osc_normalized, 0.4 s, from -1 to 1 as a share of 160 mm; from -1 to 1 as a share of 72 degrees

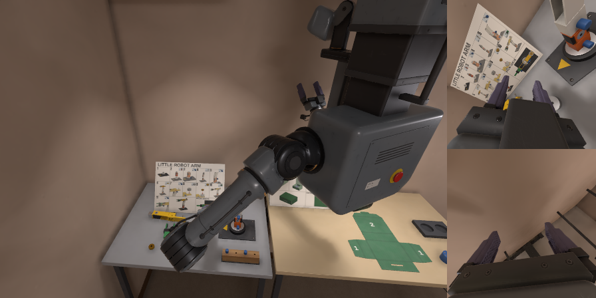R 502 -247 735, 68 0 73, 0 100 0, 94. L 423 325 170, 78 -38 -50, -59 -17 -79, 52. Base. Camera -361 591 1017, 79 -35 -50, -40 -92 1

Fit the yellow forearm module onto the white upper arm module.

[0.000, 0.000, 0.000, 0.000, 0.000, 0.000, -1.00, 0.233, 0.221, 0.094, -0.172, 0.203, 0.286, -0.11, 0.000, 0.000, 0.000]
